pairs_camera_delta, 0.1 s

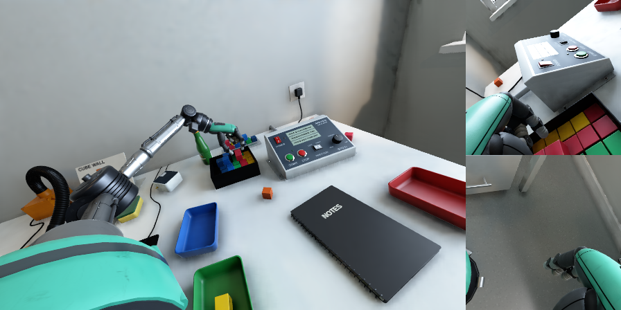R 396 613 -37, 3 96 29, 74 -21 64, 96, tips 15 -12 123, 21 106 124, 4 106 125, -13 107 122, -28 104 102. L 14 -22 640, 41 80 44, -90 42 7, 18, tips 15 -24 124, 16 -69 125, 7 -44 74, -10 -41 66, -21 -39 60. Base. Head 48 15. Camera 1119, -28 -83 -48

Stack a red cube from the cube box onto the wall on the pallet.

R: position x=+0 y=+0 z=+0 thumb thumb_x=+0 thumb_y=+0 thumb_z=+0 | L: position x=+3 y=+5 z=+4 rotation rx=+0.6 ry=+0.3 rz=+0.2 grip=-2 thumb thumb_x=+0 thumb_y=-2 thumb_z=+0 index index_x=+0 index_y=+3 index_z=+0 middle middle_x=+0 middle_y=+0 middle_z=+0 ring ring_x=+0 ring_y=+1 ring_z=+0 little little_x=+0 little_y=+0 little_z=+0 | base forward=+0 left=+0 turn_left=+0.0 | head pan=-0.1 tilt=+0.1
